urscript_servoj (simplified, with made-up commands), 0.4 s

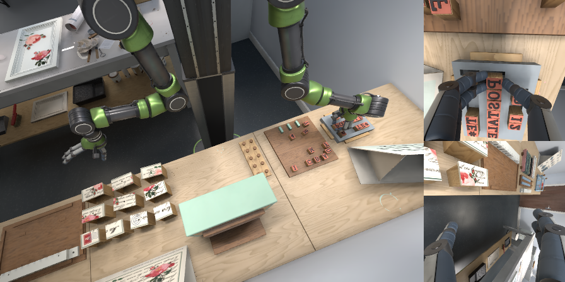R joints 70 -15 125 0 -100 0, 218 -594 1083, 26 -72 -65, 22 -61 76, 126, tips 0 -75 146, 12 74 147, -12 74 147. L joints 69 11 70 -32 -100 -63, 179 622 894, 6 -2 -100, -99 -13 -5, 23, tips 0 21 145, 12 -20 146, -12 -19 146. Torso joints 828. Base. Camera 611 -22 1799, -46 -2 -89, 15 98 -10
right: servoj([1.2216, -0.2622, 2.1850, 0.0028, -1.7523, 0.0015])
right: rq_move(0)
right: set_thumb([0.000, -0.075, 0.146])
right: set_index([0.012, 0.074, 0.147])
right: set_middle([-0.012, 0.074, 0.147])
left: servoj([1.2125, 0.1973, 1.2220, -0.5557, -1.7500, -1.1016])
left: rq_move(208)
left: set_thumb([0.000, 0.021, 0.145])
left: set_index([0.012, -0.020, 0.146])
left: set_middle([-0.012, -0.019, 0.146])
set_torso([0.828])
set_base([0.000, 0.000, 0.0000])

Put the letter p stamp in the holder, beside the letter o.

left: servoj([1.2196, 0.2179, 1.1886, -0.5566, -1.7354, -1.1004])
left: rq_move(238)
left: set_thumb([0.000, 0.013, 0.142])
left: set_index([0.012, -0.013, 0.144])
left: set_middle([-0.012, -0.013, 0.144])
set_base([0.000, 0.000, -0.0001])
